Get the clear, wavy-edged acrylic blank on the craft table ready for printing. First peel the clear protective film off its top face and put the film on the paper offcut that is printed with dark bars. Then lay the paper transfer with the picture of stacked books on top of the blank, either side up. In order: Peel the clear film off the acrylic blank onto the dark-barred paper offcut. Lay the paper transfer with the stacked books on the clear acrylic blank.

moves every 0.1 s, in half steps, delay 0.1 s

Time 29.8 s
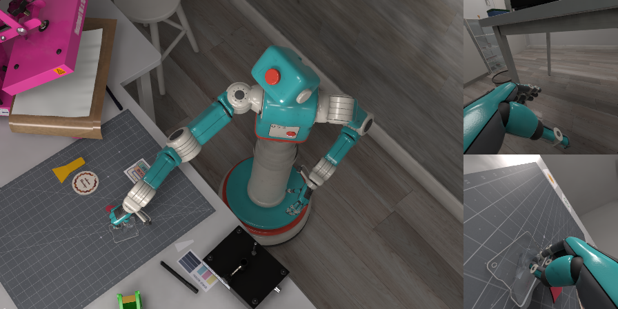C561 R437919417500600500409499459000t511527580i511536581m504529547r494526542l486525538e481890470 L567960457427568501502502600064t510508581i514431582m503430583r492430580l481431568e624924516

hold
Rm500500498r500500498
Rm500500498r500500498l500500498
hold
Rt500506498i501492497m500500498r500500498
Rt500505498r500501499l500501499
Rt500504499i501493498m500500498
R504504502m500501499
R504502502l500501500
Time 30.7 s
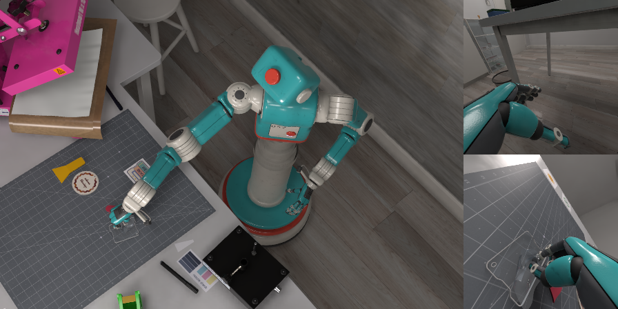C561 R437919417500600500409500459000t511527580i512536582m504529542r494527538l486526534e481889470 L567960457427568501502502600064t510508581i514431582m503430583r492430580l481431568e624924516

R504500502r499501499
R504496502
R502490503
R502484503
R503478505
R505472504
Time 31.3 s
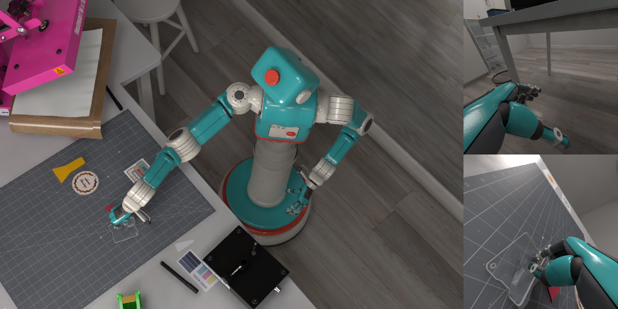C561 R437918416500600500409500459000t511527581i512535582m504530542r493528537l486527534e481889470 L566960457427568501502502600064t510508581i514431582m503430583r492430580l481431568e624924516

R505468504
R505468504
R502470503
R502476503
R504482502
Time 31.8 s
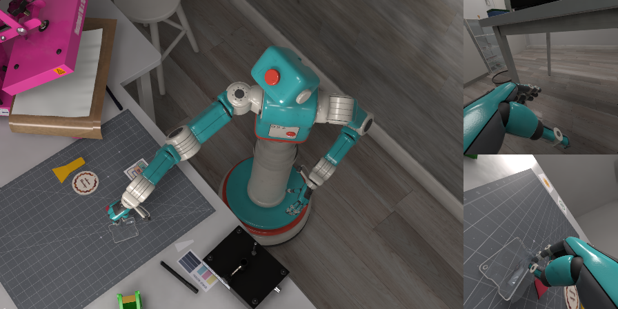C561 R437910417500600500409500459000t511527581i512535582m504530542r493528537l486527534e481885469 L566960457427568501502502600064t510508581i514431582m503430583r492430580l481431568e624924516

R505488504
hold
hold
hold
hold
R517488494490494511500
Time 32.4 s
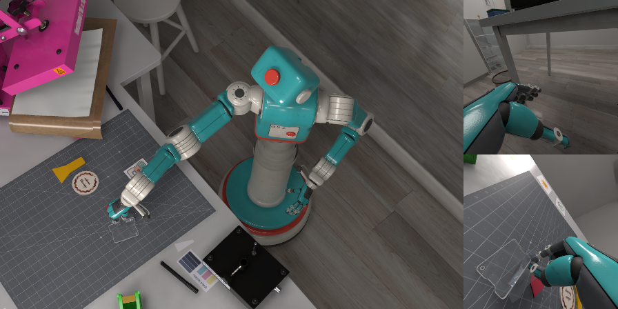C561 R437908417500600500409500459000t511527580i512535582m504530542r493528537l486527534e481884469 L566960457427568501502502600064t510508581i514431582m503430583r492430580l481431568e624924516

R534478486481486519500
R547476480478480521500
R556478477478476518500
R565480469479472516500
R573482462481468512500r500500501
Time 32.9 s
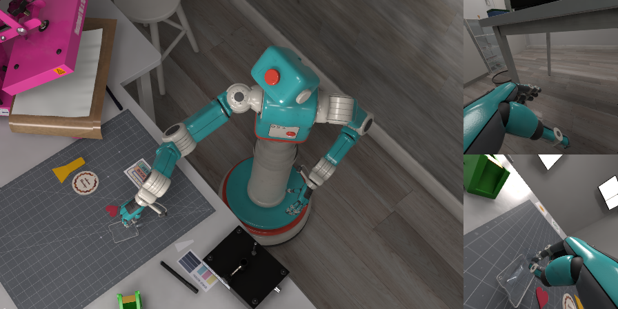C561 R445904412487598485416481449000t511527580i512535582m504530542r493528537l486527534e478892475 L566960457427568501502502600064t510508581i514431582m503430583r492430580l481431568e624924516

R580486455487466506500
R585492451491464501500e518504477
R587498448496462498500e524500471
R587504448500462496500
R582512451505464492500
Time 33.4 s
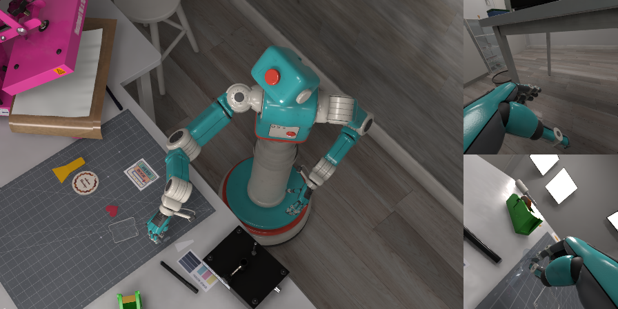C561 R465901399490595471436472428000t511527580i512535582m504530542r493528538l486527534e481895472 L567960457427568501502502600064t510508581i514431582m503430583r492430580l481431568e624924516

R576522455510468489500
R562536463516472488500
R547548470520476487500
R533554482517482489500
R521554489510490494500
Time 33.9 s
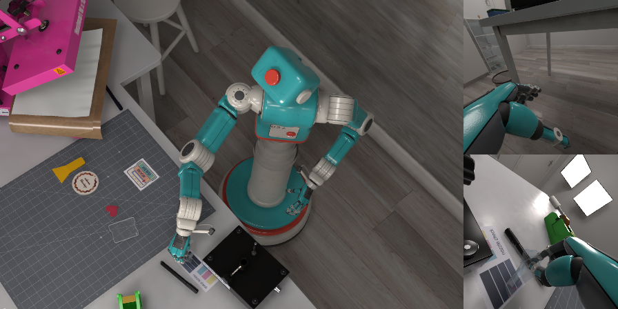C561 R484911387508598483458488410000t510527580i512535582m504530542r493528538l486527534e491893462 L567960457427568501502502600064t510508581i514431582m503430583r492430580l481431568e624924516

R511544498505494497500
R506532501
R502518503
hold
hold
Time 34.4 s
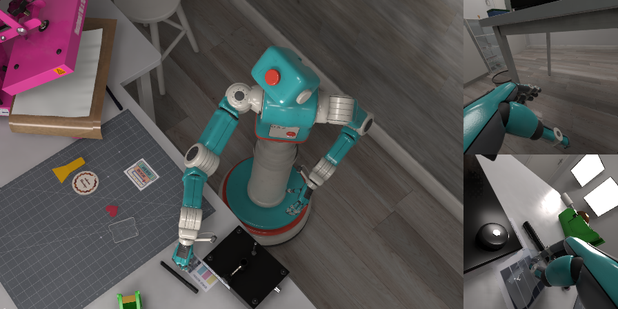C561 R486920386511599487462492408000t510527580i512535582m504530542r493528538l486527534e495895460 L567960457427568501502502600064t510508581i514431582m503430583r492430580l481431568e624924516

hold
hold
hold
R501496506
R503496508
hold
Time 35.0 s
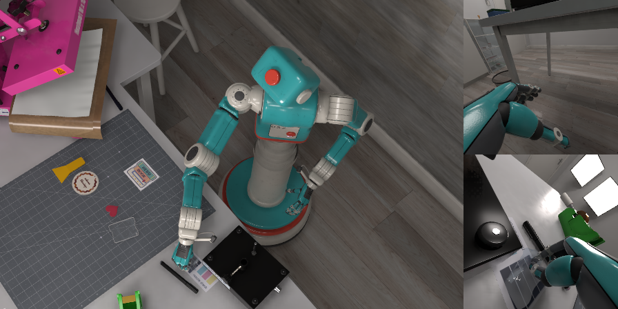C561 R486920386511599487461492408000t510527580i512535582m504530542r493528538l486527534e495895461 L567960457427568501502502600064t510508581i514431582m503430583r492430580l481431568e624924516

hold
hold
R501500502i500495498m500500501
R501502502t500498500i499501499m500499503r500500501l500500501
R500500500t500491502i498508501m500500504r500499503l500499504
R500498500t500488502i498512501m500500504l500499503
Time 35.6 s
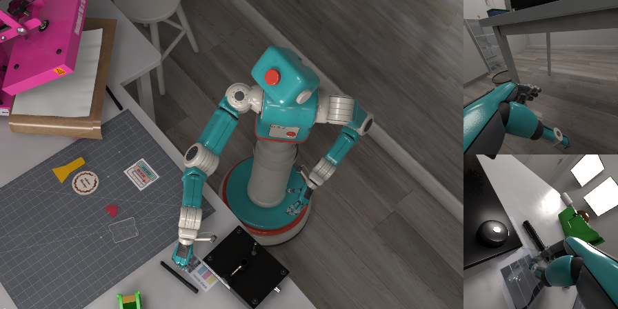C561 R486920386511599487461492408000t510527580i512535582m504529543r493528538l486527534e495895461 L567960457427568501502502600064t510508581i514431582m503430583r492430580l481431568e624924516

R500496500
R501494502r500500501l500500501
R502490503i500502500m500500501r500500501
R502486503m500500501l500500501
R502480503m500500501r500500501
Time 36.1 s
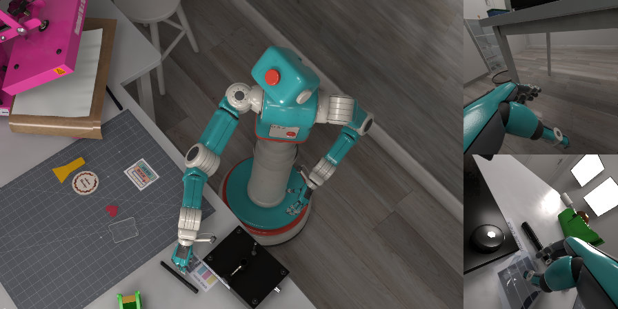C561 R486919386511599487461492408012t510516582i510547583m504529547r493527541l486526538e495894460 L567960457427568501502502600064t510508581i514431582m503430583r492430580l481431568e624924516

R503478505m500500501r500500501
R501484506r500500501l501500501
Rr500500501
hold
hold
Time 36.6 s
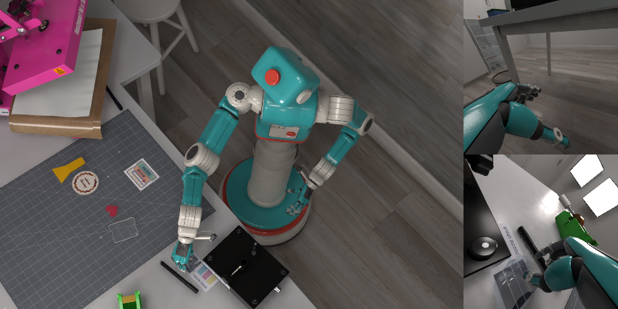C561 R486916386511599487461492408013t510515582i510547583m504529548r493527543l486526539e495893460 L567960457427568501502502600064t510508581i514431582m503430583r492430580l481431568e624924516

R502492503 L501494502
R503478505e510480496 L501482502e497486499
R503462505e517462497 L501464502e496470500
R501448506e520448494 L501450502e496460500
R500446504e520444494 L501446502e496460500
R502450503e518444496 L500450500e497462499
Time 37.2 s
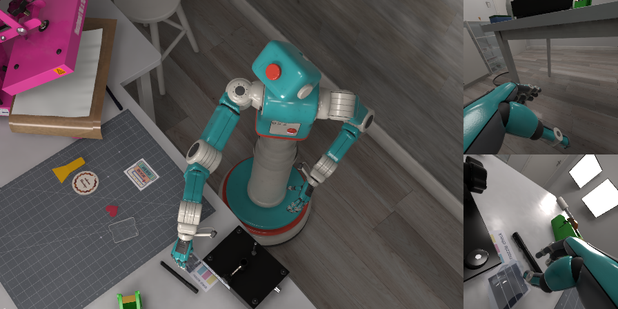C561 R486908386511598487461492408013t510515582i510547583m504529548r493527543l486526539e497886460 L567953457427568500502502600064t510508581i514431582m503430583r492430580l481431568e624919517

R502458503e515446498 L500458500e496462498
R502464503e515446498 L501464502e498462497
R502474503e517452497 L501472502e498464497
L501488502
hold
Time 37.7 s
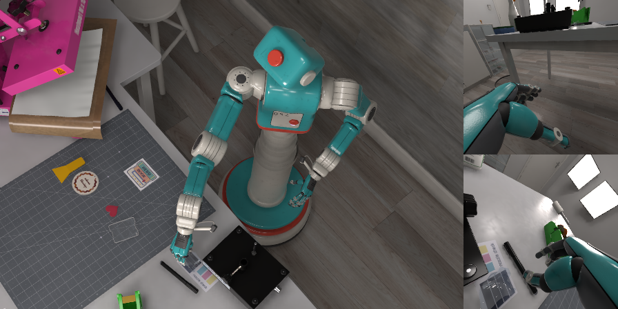C561 R486898386511599487461492408013t510515582i510547583m504529548r493527543l486526539e501873459 L567942457427568501502502600064t510508581i514431582m503430583r492430580l481431568e623909518

R501500506
hold
hold
R492496524494502501500t500498500i500502500
R483496544489506505500t500491500i500509500
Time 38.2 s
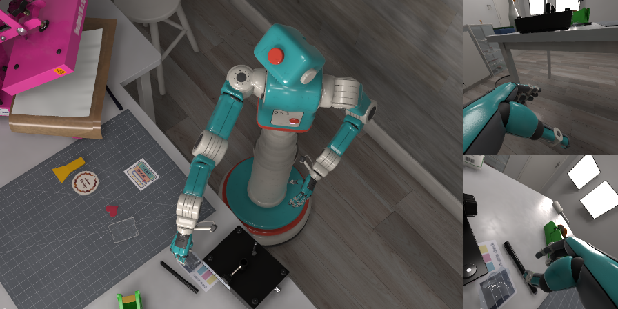C561 R486898386511599487461492408013t510515582i510547583m504529548r493527543l486526539e501873459 L567942457427568501502502600064t510508581i514431582m503430583r492430580l481431568e623908518

R473498559484508505500 L499498503
R465500576481510507500m500499501
R456500591479510508500
R452500601481510507500
R449500603484512505500
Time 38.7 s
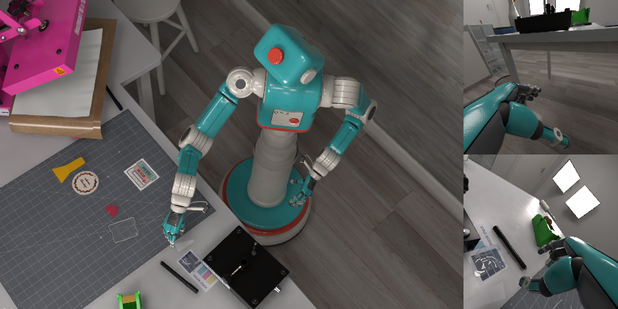C561 R479898399505596474456479413026t510507582i510556583m504529549r493527543l486526539e489891476 L567942457427568501502502600064t510508581i514431582m503430583r492430580l481431568e623908518

R449502603489512502500
R451504602497512499500e480518588
R449508600505510497500
R448512598510510494500
R447516597517510489500
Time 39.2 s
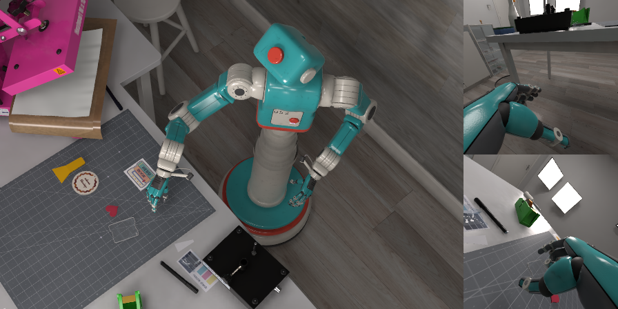C561 R464900428500594466448471420026t510506582i510556583m504528549r493527543l486526539e481898501 L567942457427568501502502600064t510508581i514431582m503430583r492430580l481431568e623908517

R449520596523510488500
R450530593526510486500
R454540585525510484500
R463548568522508486500
R472548553519506488500
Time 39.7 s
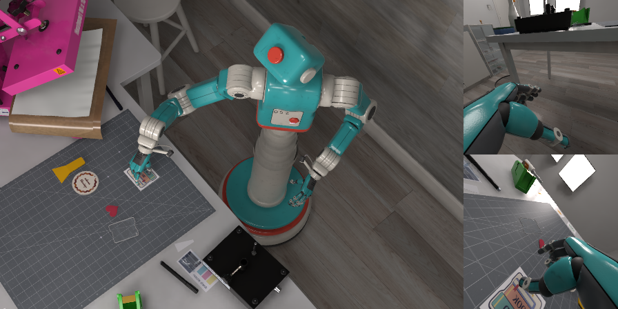C561 R451907452508598484439493421026t510506582i510556583m504528549r493527543l486526539e480897515 L566942457427568501502502600064t510508581i514431582m503430583r492430580l481431568e623908517

R481544538514504492500
R490534522510504494500
R497518511505502497500
hold
hold
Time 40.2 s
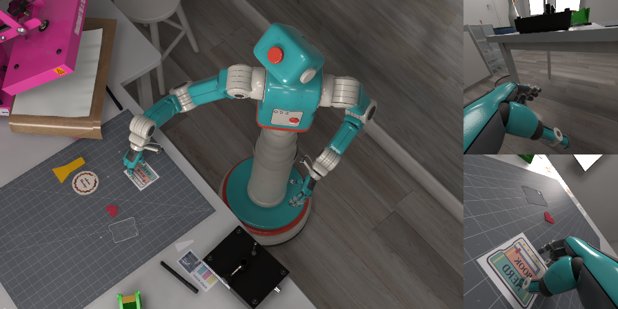C561 R446917461515599495436506424026t510506582i510556583m504528549r493527543l486526539e481897518 L566942457427568501502502600064t510508581i514431582m503430583r492430580l481431568e623908517

hold
hold
hold
R502498499
hold
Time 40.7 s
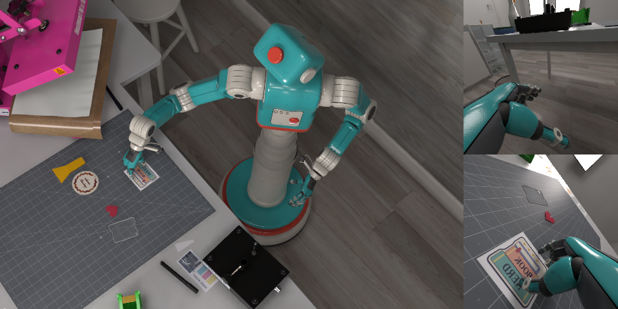C561 R446917461515599495436506424026t510506582i510556583m504528549r493527543l486526539e481897518 L566942457427568501502502600064t510508581i514431582m503430583r492430580l481431568e623908517

R502498499
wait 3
R501504502
R501510502
R504510502
R504506502
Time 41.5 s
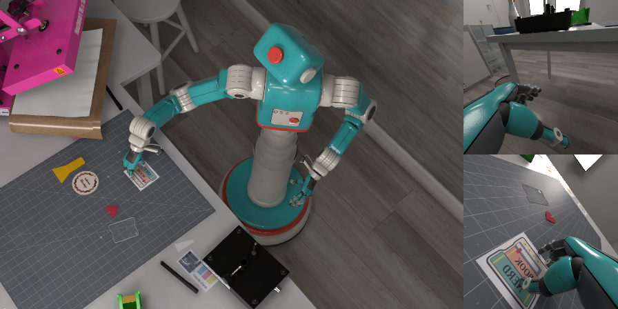C561 R446918460515599495436506424026t510506582i510556583m504528549r493527543l486526539e481898517 L567942457427568501502502600064t510508581i514431582m503430583r492430580l481431568e623908517

R501502502
R501500502
R508500509500498500500
R517502523500496500500
R525502536500494500500
